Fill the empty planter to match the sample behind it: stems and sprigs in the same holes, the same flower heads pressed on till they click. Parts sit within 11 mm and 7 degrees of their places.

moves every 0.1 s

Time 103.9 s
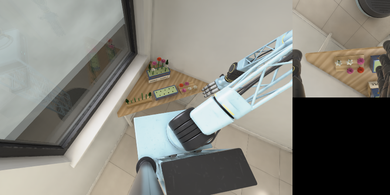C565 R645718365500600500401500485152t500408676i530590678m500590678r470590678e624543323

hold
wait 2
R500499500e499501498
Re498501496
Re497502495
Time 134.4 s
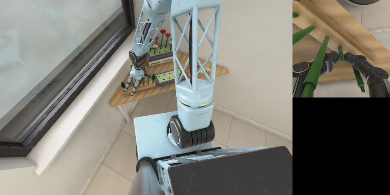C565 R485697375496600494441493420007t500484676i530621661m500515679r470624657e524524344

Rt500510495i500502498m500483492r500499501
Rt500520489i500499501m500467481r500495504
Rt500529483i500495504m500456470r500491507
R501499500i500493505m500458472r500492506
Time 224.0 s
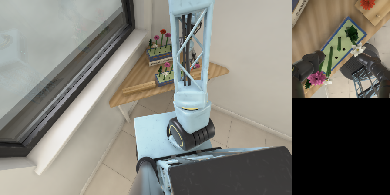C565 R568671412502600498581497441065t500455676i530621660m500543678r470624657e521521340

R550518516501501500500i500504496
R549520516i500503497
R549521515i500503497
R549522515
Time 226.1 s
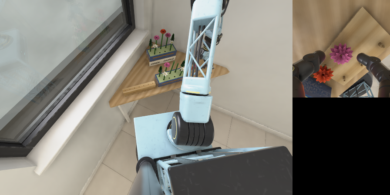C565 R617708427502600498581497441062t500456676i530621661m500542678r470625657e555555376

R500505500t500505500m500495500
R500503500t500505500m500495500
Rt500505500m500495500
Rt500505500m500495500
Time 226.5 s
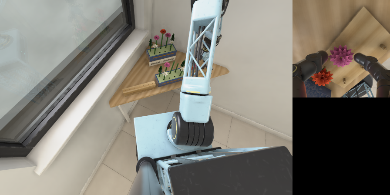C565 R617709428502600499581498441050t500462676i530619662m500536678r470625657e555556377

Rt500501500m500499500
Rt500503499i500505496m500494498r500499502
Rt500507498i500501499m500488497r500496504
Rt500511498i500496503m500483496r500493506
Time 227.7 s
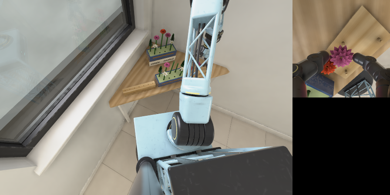C565 R613699427502600499580498440046t500464676i530608670m500533678r470605672e551549372

R464461498499503500500i500497502
R459464497499503500500i500495503r500496502
R458466496499503500500i500496502r500496502
R457467494499504500500
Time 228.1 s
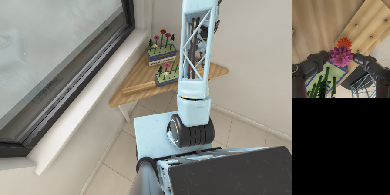C565 R597683426502600499577498436046t500464676i530603673m500533678r470598675e537537362

R456468493499504500500i500498501
R456469491499504500500i500496502r500498501
R456470488499504501500
R457472483499503501500
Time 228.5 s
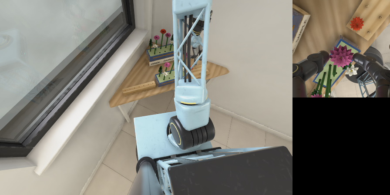C565 R579670422502600499572498431046t500464676i530600674m500533678r470595676e525527350

R458476478500503500500i500498501
R464484472500503500500
R472493469499502500500
R484503475
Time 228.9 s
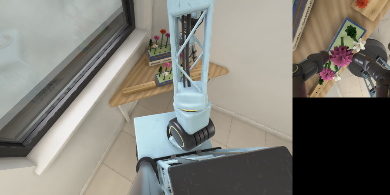C565 R563662412502600499570498428046t500464676i530599675m500533678r470595677e519519335

R493510484499501500500
R499509493
hold
hold
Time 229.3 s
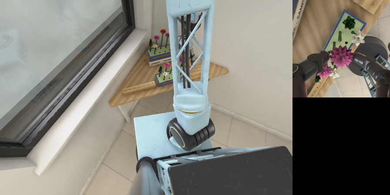C565 R561665407502600499569497428046t500464676i530598675m500533678r470595677e518518334

hold
hold
R501501502
R502503503
R502504504
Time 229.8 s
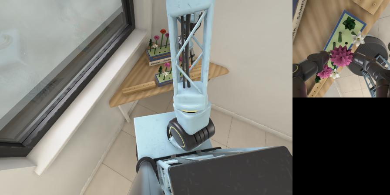C565 R562666408502600498569497428046t500464676i530598675m500533678r470595677e518519335

R502504503
R502504503
R502504503
R501505503
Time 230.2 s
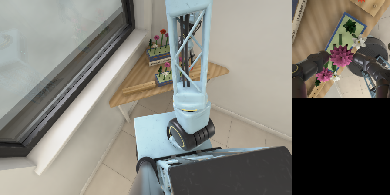C565 R563667409502600498569497428046t500464676i530598675m500533678r470595677e518520337

R501505502
R502505502
R502505502
R501505502
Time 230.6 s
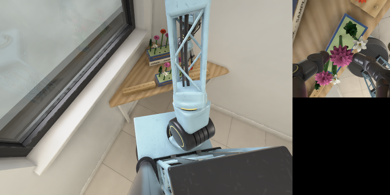C565 R563670410502600498569497428046t500464676i530598675m500533678r470595677e518521339

R500506501
R500506501
R500506500
R500505500
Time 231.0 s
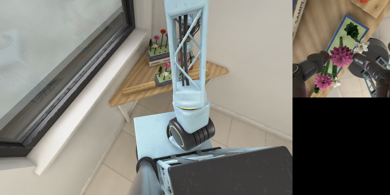C565 R563672411502600498569497428046t500464676i530598675m500533678r470595677e518523341

R500505499
R500506500
R500506500
R501505500
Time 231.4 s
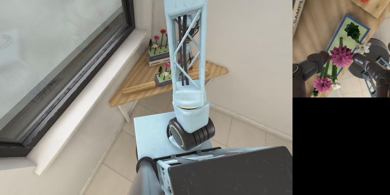C565 R563675410502600498569497428046t500464676i530598675m500533678r470595677e518524343

R501503500
R500502500
R499502500
hold
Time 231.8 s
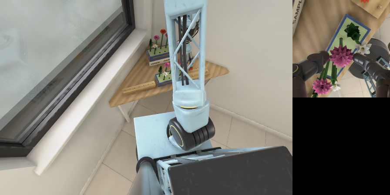C565 R563676410502600498569497428046t500464676i530598675m500533678r470595677e518524343

R500500500
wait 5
Rt500510498i500499500m500485497
Rt500504499m500493499
Rt500499500i500501500m500500501
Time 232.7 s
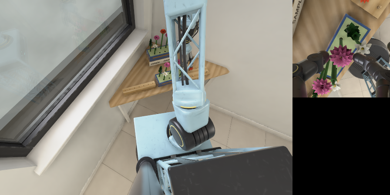C565 R563676410502600498569497428048t500463676i530599675m500535678r470595677e518524343

Ri500501500m500501500
Rt500499500
Rt500499500m500501499
Rt500498500m500501500
Rt500496500m500504500
Rt500496500
Ri500507496r500509496
Rt500499500i500514491m500501500r500517491
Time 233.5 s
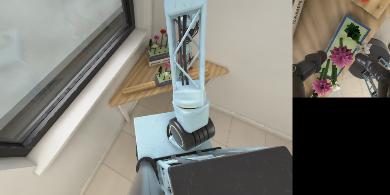C565 R563676410502600498569497428057t500459676i530600675m500539678r470597676e518524343

R500495500t500497500i500515490m500503500r500521487
R500488500t500495500i500515489m500505500r500517488
R507485502i500513490r500513490
R517487505t500497500i500510493r500509493
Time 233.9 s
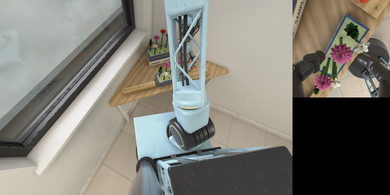C565 R564672411502600499569497428064t500455676i530618662m500543678r470619662e519523341

R531497510i500506495
R542507514500500501500r500502498
R548516516i500501499r500502498
R550522516r500503497
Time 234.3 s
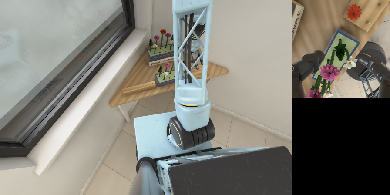C565 R578673415501600498569498428066t500454676i530624658m500544678r470622659e527527349

R547527515
R543532514
R533538510
R520542506
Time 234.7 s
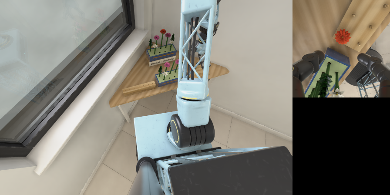C565 R598687421501600498569498428066t500454676i530624657m500544678r470622659e538538363

R508537503
R502528501
R499516500
hold
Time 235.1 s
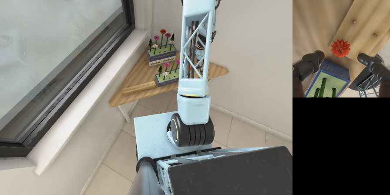C565 R600699422501600498569498428066t500454676i530624657m500544678r470622659e542546370

hold
R500499500500500500500
R500500500
R500502500
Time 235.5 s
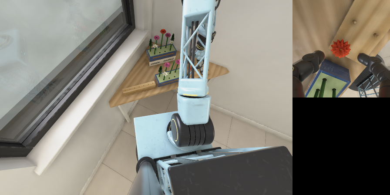C565 R600700422501600498569498428066t500454676i530624657m500544678r470622659e542546370

R500507500
R500513500
R500518500
R500518500t500502500m500498500r500503497
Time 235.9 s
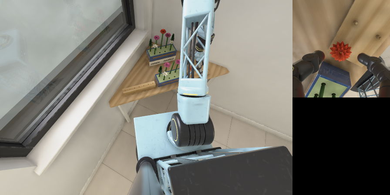C565 R600705422501600498569498428066t500454676i530624657m500544678r470622659e543548372

R500513500t500505500m500495500
R500508500
R500505500t500505500m500495500r500503497
R500503500t500505500m500495500
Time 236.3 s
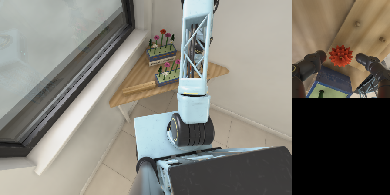C565 R600709422501600498569498428057t500459676i530624657m500539678r470621660e544551374

Rt500505500m500495500
Rt500505500m500495500
Rt500505500m500495500
Rt500501500m500498500
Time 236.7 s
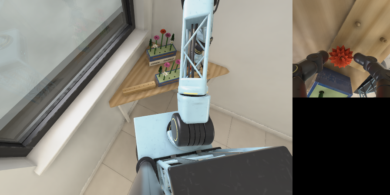C565 R600709422501600498569498428049t500463676i530624657m500535678r470621660e544551374

Rt500505499i500497503m500491498r500502499
Rt500509498i500493506m500485496r500497502
Rt500511497i500493506m500483495r500493506
Rt500512497i500492506m500483496r500492506
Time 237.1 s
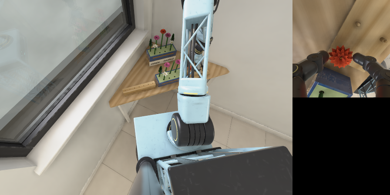C565 R600709422501600498569498428047t500463676i530619662m500534678r470618662e544551374

R500498500i500492506r500492506
R500492500i500492506r500492506
R500481500i500492505r500492505
R500465499i500492505r500493504
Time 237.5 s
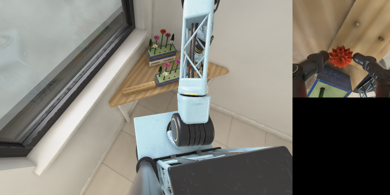C565 R600706422501600498569498428046t500464676i530610669m500534678r470609670e543549372

R500452499i500492505r500497502
R499446499i500492505r500495503
R495448498
R483453494r500498501
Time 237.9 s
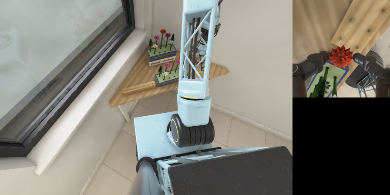C565 R600687422501600499569498428046t500464676i530601674m500534678r470603673e539537362

R470458489i500499500r500499500
R461464485
R456470483i500499500r500498501
R453473482i500497501r500496502
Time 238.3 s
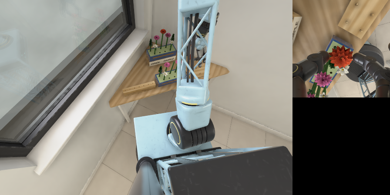C565 R585669416501600499569498428046t500464676i530599675m500534678r470601674e529525348

R452475481
R451477481i500497501
R452479482
R454481483
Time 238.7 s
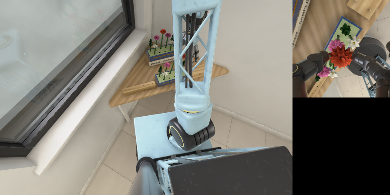C565 R564659409501600499569498428046t500464676i530595676m500534678r470598675e520516331

R459485484
R468491488
R480497492
R491499497
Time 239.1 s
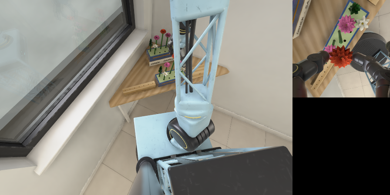C565 R551654404502600499569498428046t500464676i530595676m500534678r470598676e517512321

hold
R500500500
hold
hold
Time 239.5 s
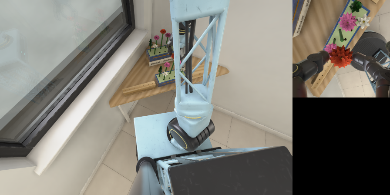C565 R550654403501600498569498428046t500464676i530595676m500534678r470598676e517512321

R502502501
R503504502
R504504503
R504503503
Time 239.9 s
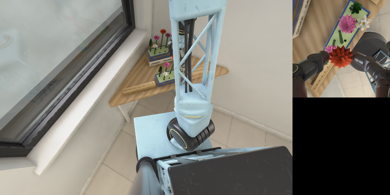C565 R551656404501600498569498428046t500464676i530595676m500534678r470598676e517513323

R504504502
R503505502
R502505502
R502505501
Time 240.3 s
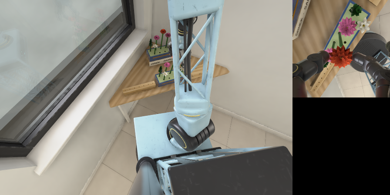C565 R552658405501600498569498428046t500464676i530595676m500534678r470598676e517514325

R502505501
R502505501
R501505501
R501506500
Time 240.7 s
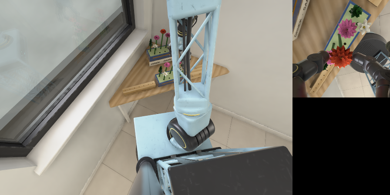C565 R553660405501600498569498428046t500464676i530595676m500534678r470598676e517515327

R501506500
R501505500
R500505500
R500506500
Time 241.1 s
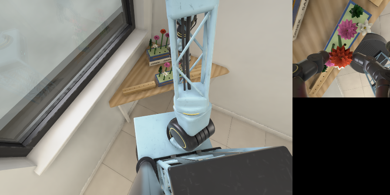C565 R553663405501600498569498428046t500464676i530595676m500534678r470598676e516516329

R500506500
R500506500
R500505500
R500504500
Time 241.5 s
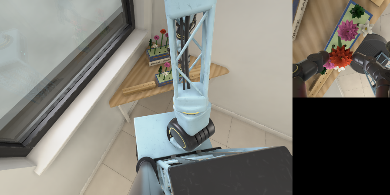C565 R553665406501600498569498428046t500464676i530595676m500534678r470598676e516517330

R500503500
hold
R500502500
R500500500
hold
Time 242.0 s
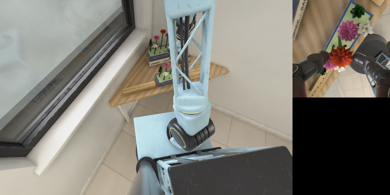C565 R553665406501600498569498428046t500464676i530595676m500534678r470598676e516517331

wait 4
Rt500505499m500491498
Rt500500499m500499500
Rt500499500m500501500
hold
Rt500499500m500501500
Rt500499500m500501500
Rt500496500m500504500
hold
Ri500507497r500506497
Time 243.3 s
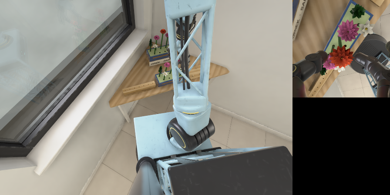C565 R553665406501600498569498428055t500460676i530595676m500539678r470598676e516517331

Ri500518490m500501500r500516491
R500497500t500497500i500520488m500503500r500516490
R500491500t500494500i500518488m500506500r500513491
R500481500t500490500i500513490m500509500r500506495
